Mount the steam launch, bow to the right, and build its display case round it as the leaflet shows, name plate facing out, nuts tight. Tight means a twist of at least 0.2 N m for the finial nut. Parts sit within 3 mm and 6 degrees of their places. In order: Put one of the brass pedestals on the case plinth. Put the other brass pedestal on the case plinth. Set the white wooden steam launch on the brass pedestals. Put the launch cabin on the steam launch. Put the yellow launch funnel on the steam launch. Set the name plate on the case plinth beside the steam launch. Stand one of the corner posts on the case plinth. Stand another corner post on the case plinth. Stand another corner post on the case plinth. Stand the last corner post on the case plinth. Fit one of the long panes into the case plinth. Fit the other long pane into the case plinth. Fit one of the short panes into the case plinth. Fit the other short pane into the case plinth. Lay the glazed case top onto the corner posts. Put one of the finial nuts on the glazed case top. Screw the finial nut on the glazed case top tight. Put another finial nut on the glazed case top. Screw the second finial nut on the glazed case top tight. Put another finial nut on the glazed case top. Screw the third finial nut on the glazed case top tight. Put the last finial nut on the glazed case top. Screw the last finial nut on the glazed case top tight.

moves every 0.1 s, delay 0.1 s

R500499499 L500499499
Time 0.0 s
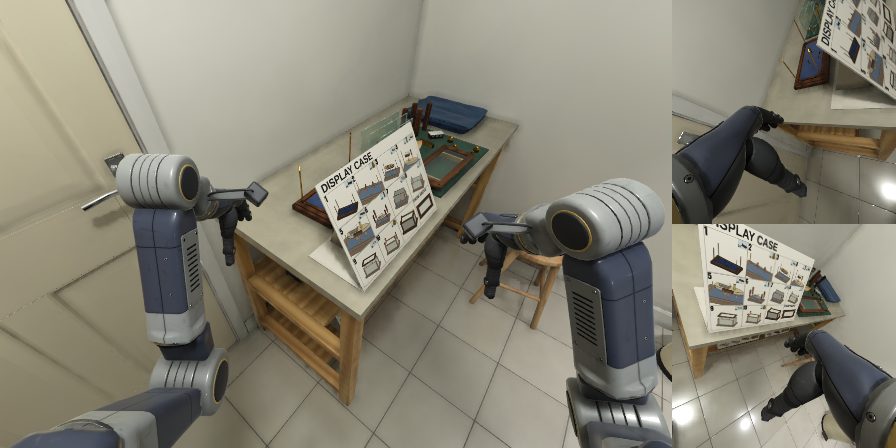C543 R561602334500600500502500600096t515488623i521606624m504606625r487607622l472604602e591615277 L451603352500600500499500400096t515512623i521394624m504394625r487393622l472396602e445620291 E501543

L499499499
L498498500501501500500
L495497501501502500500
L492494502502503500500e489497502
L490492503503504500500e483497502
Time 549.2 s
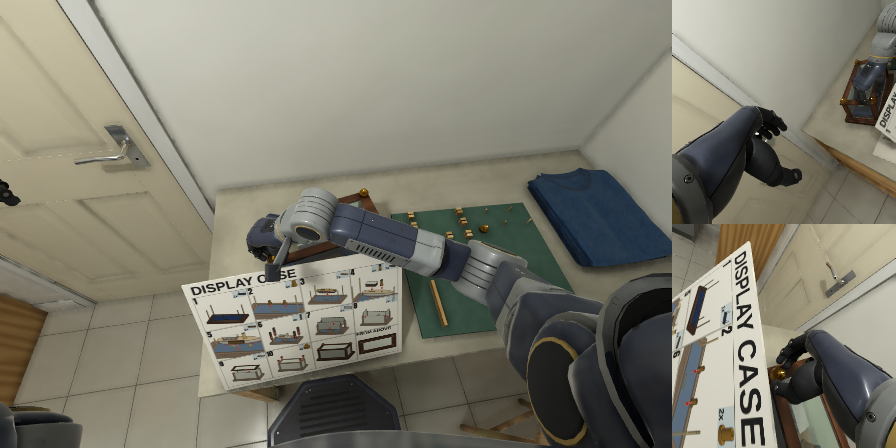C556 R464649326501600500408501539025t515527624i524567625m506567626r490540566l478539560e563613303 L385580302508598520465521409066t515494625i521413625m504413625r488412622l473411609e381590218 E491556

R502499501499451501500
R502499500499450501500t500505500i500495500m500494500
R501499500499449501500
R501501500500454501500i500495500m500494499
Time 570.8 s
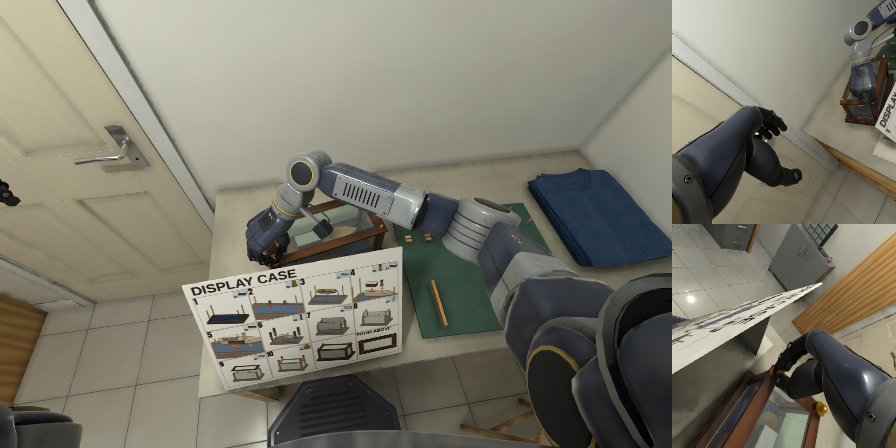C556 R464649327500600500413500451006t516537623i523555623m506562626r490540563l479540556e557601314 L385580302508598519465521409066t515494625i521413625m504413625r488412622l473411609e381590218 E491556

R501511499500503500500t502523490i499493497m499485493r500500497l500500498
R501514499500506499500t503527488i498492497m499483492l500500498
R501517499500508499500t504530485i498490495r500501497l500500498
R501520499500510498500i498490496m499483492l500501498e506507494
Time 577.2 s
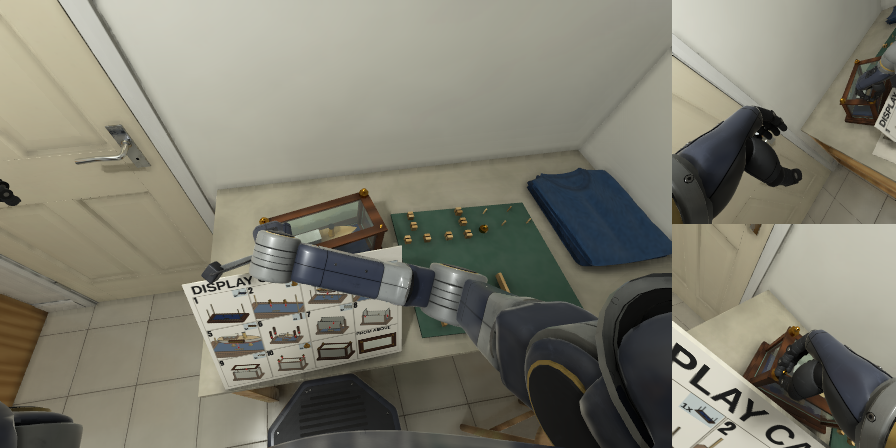C556 R463650326500600500464500593000t507538622i521544619m505559622r490543556l478542551e549621295 L385580303508598520465521409066t515494625i521413625m504413625r488412622l473411609e381590218 E491556

Rt499498499i500503500m500503499
R503497501501500501500t500497500i500505501m500504500
Rt505492502i502516505m501505502r500498504l501498504
R502500501500500500500t507493503i503522507m501504503r500499503l500499503
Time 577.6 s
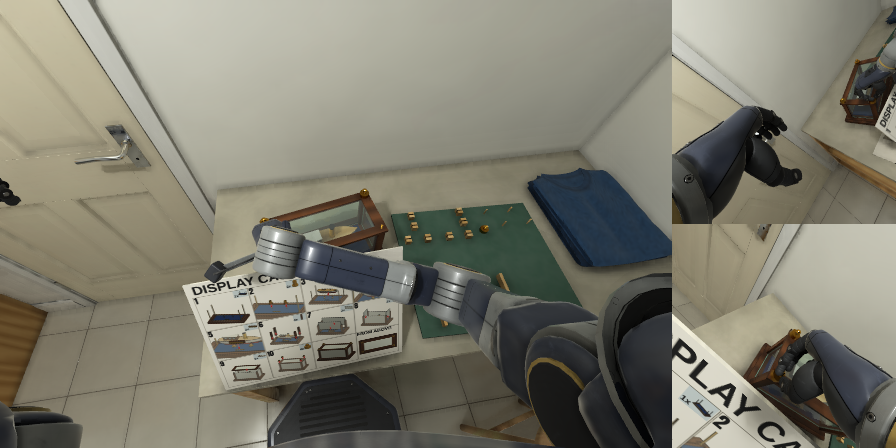C556 R464649326500600500459500591004t505535621i521546618m505562621r490543556l478542551e550620295 L385580303508598520465521409066t515494625i521413625m504413625r488412622l473411609e381590218 E491556

Rt507495502i503525507m501502503r500498506l500498505
Rt504497501i501510503m501501502r500500504l500499503
R502499499500497500500i500500501r500500504l500500503
R502499498500481500500t501499500i500496499r500500502l501500502
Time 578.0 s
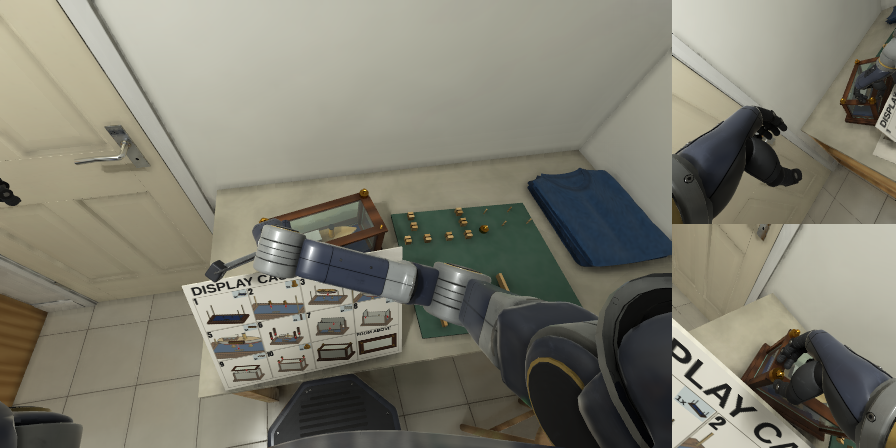C556 R464649327500600500459500591025t513528624i524570626m506566625r490541561l478540555e550620295 L385580302508598519465521409066t515494625i521413625m504413625r488412622l473411609e381590218 E491556

R502499498500465500500t501500500r500500502e525496504
R502499499500458501500r500500502l501500502
R502499500500456501500
R502499500500456500500m500501500r500499501l500500501
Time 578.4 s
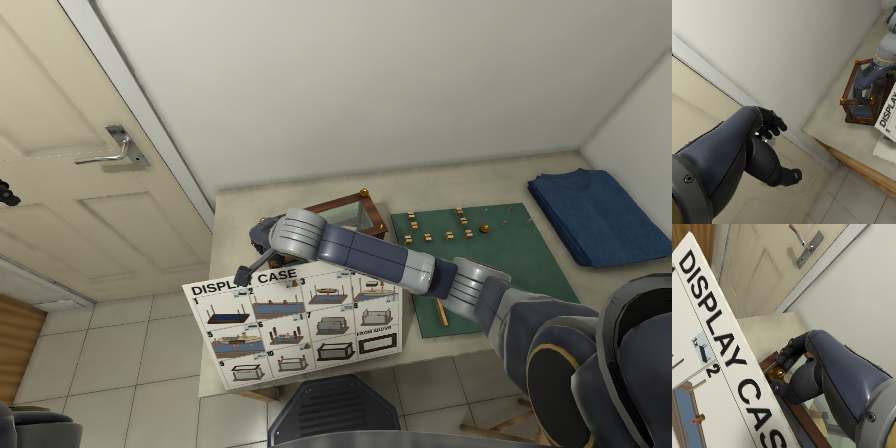C556 R464649326500600500424501565024t514527624i524567625m507566625r490541565l479539558e559619297 L385580302508598520465521409066t515494625i521413625m504413625r488412622l473411609e381590218 E491556

R502500499500456500500e512476525
R502500499500456501500
R502500500499460501500t500503500i500497500m500496500
R501500500499475501500t500504500m500495500
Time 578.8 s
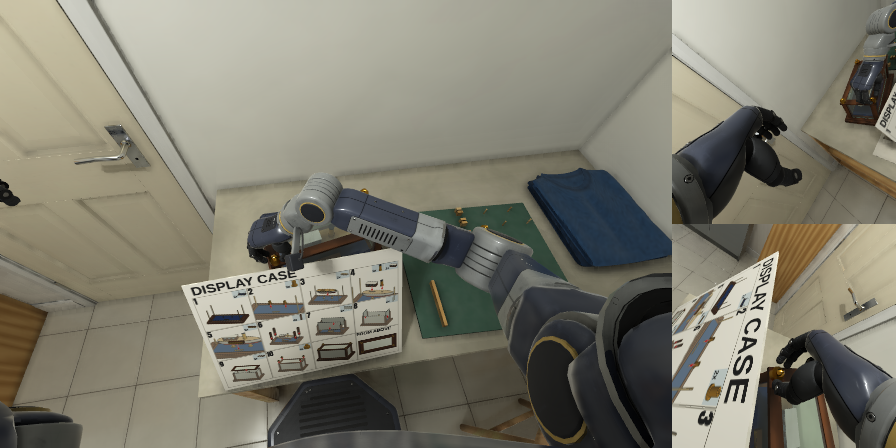C556 R464649326501600501400501503025t515527624i524567625m507567625r490540566l479539559e564609306 L385580302508598519465521409066t515494625i521413625m504413625r488412622l473411609e381590218 E491556

R501501499i500496500m500495500
Rt500503500i500496500m500495500
R502500499t500503500i500496500m500496500
R502500500500500500500i500496501m500499500
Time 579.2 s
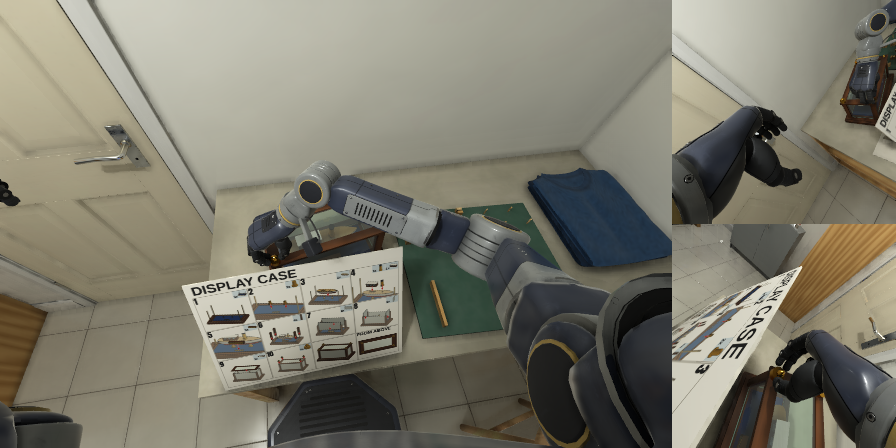C556 R464649326500600500402500481016t515531624i524562625m507562626r490540566l479539559e562606309 L385580302508598519465521409066t515494625i521413625m504413625r488412622l473411609e381590218 E491556

Ri500499500m500498499
R501500499t501505499i499498499m499495498r500500499
Rt501506498m499494497r500500498l500500498
Rt501507498i499498499m499494497r500500497
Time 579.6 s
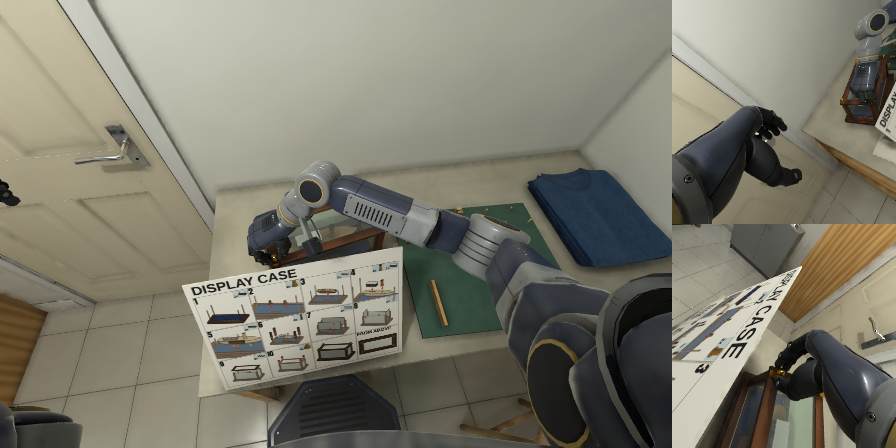C556 R464649326500600500402500481011t515534624i524559625m507561626r490540566l479539559e562606309 L385580302508598519465521409066t515494625i521413625m504413625r488412622l473411609e381590218 E491556

R502500499m500493497l501500497
R502504500t501508497i500498499r500501498
R502508499t501509497m500492497r500501498
R502511499500503500500t501511497i500497500m500491497l500501499
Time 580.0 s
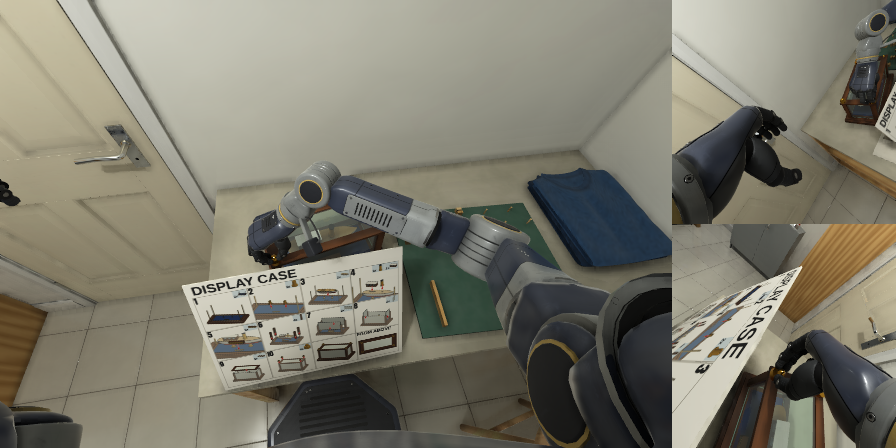C556 R464650326500600500402500481009t515535623i523557624m506561626r490540562l479539556e562607309 L385580302508598520465521409066t515494625i521413625m504413625r488412622l473411609e381590218 E491556

R502514499500506499500t501512496i500498500
R502517499500508498500t501514496i500497500m499491497r500500499
R503520500500512498500t502515495i499498499m499491496l500500499
R503521500499521497500t502517494i499498499m499490496r500501499
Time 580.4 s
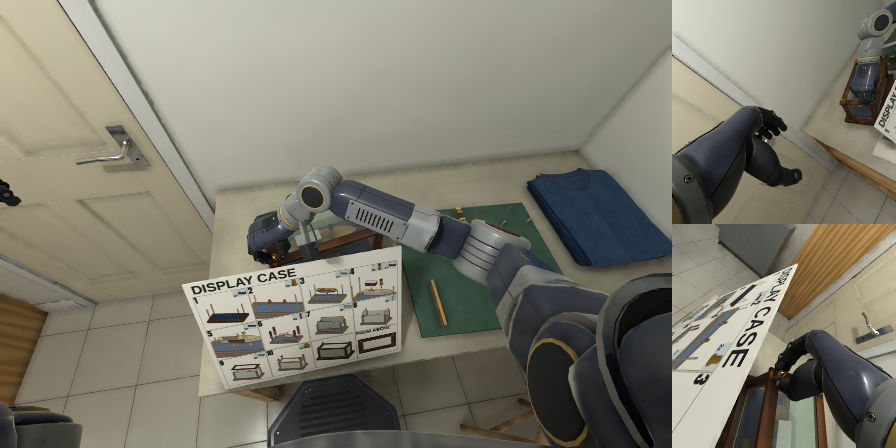C556 R463650327498600500401498489008t515534624i523554623m507560625r490541561l479540555e562609308 L385580303508598520465521409066t515494625i521413625m504413625r488412622l473411609e381590219 E491556

R503521500499529497500
R502520500499533498500t504518494i500498500m499488496r500501499e500519479
R501519501499534498500t506519494i500498500m499487495l500500499
R501519501498534498500
